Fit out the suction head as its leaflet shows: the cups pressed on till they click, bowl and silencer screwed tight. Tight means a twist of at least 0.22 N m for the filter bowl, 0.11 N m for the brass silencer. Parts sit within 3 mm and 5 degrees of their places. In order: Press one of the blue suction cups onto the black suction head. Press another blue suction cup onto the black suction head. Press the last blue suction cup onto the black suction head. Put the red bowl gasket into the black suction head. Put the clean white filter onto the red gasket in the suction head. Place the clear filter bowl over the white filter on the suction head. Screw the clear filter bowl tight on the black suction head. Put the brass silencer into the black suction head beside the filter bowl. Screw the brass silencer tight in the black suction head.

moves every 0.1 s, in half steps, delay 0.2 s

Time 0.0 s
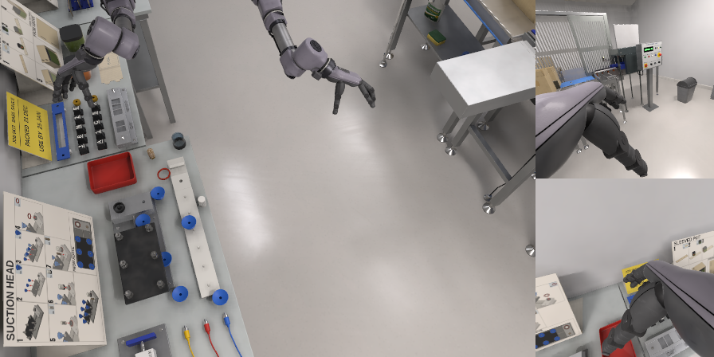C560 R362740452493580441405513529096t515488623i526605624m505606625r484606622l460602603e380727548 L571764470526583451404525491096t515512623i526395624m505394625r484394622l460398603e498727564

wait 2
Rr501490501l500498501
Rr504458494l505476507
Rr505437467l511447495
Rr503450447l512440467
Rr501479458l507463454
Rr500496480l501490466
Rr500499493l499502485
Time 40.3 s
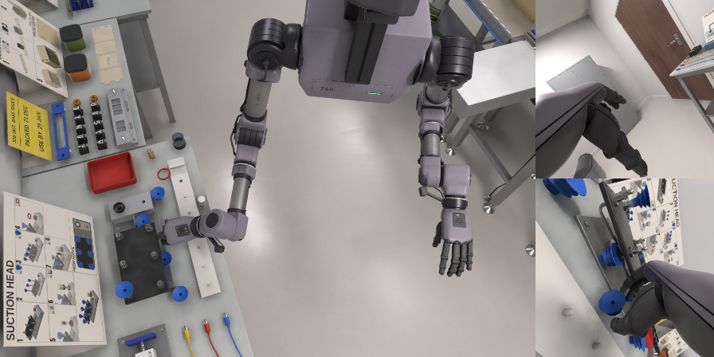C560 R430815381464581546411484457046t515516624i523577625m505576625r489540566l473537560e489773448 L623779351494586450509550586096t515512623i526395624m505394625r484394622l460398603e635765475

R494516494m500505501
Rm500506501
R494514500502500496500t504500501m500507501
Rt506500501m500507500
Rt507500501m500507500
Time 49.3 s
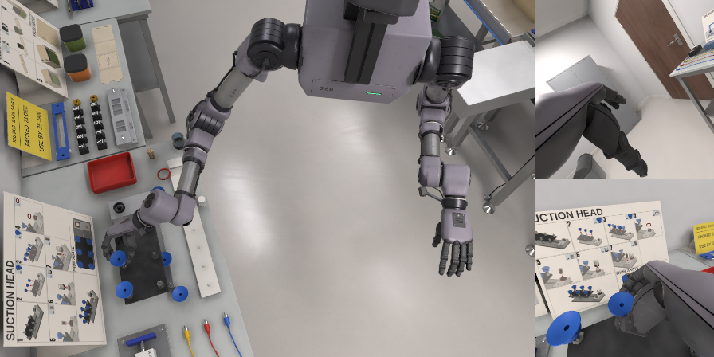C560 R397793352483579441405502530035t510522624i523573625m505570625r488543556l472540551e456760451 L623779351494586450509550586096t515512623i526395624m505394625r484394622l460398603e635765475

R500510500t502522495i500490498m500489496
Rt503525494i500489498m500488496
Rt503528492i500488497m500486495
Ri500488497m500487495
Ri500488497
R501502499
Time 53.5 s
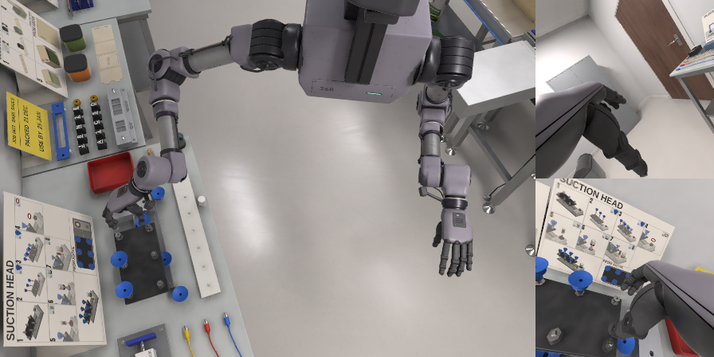C560 R401787378499598479401496487060t515509625i524584625m505584626r489540566l473538559e429729473 L623779351494586450509550586096t515512623i526395624m505394625r484394622l460398603e635765475

R505536545524478502500
R506550555520482500500
R506552552
R502542540
R501526521
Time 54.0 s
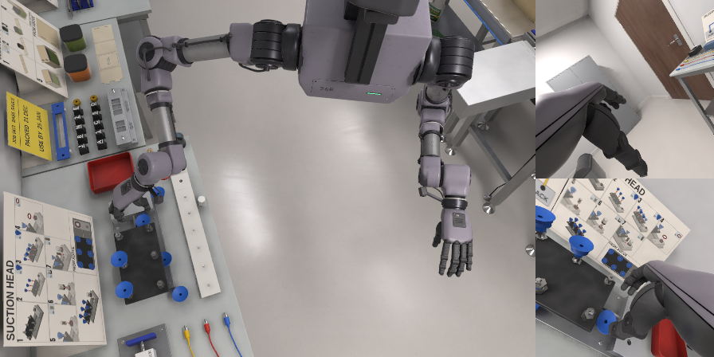C560 R402795390500600499405500467060t515509625i524584625m505584626r489540566l473538559e424717475 L623779351494587450509550586096t515512623i526395624m505394625r484394622l460398603e635765475

R503512509
hold
hold
hold
R502512496
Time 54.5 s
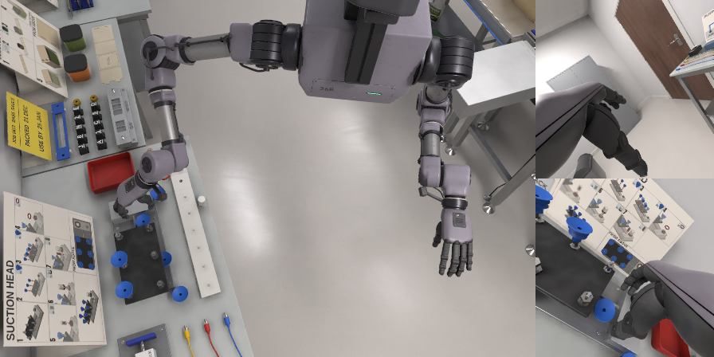C560 R402800394500600499405500467060t515509625i524584625m505584626r489540566l473538559e426719479 L623779351494586450509550586096t515512623i526395624m505394625r484394622l460398603e635765475

R503524489
R509538486
R507542487
R506540492
R503534494
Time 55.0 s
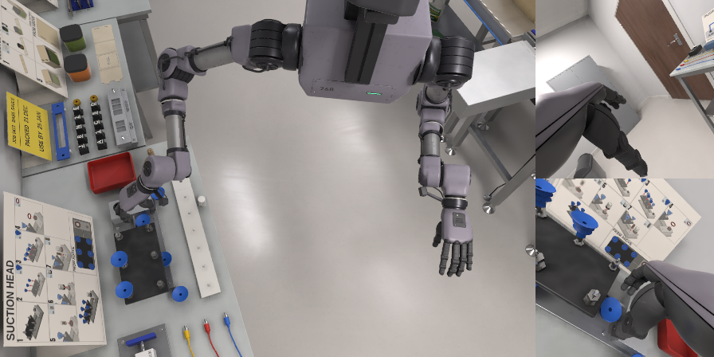C560 R403805392500600500405500468060t515509625i524584625m505584626r489540566l473538559e434733480 L623779351494586450509550586096t515512623i526395624m505394625r484394622l460398603e635765475

R500530497500500500500
R500528500
R500518500
R500508500
hold
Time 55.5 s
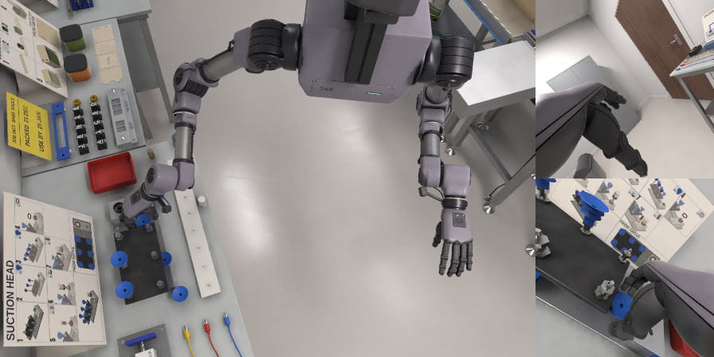C560 R404814391500600500405500467060t515509625i524584625m505584626r489540566l473538559e444746478 L623779351494586450509550586096t515512623i526395624m505394625r484394622l460398603e635765475

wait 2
Rt500501500i500498500m500498500
Rt500504500i500495500m500495500
Rm500495500
Rt500504500i500495500m500495500
Rt500504500i500495500m500500499
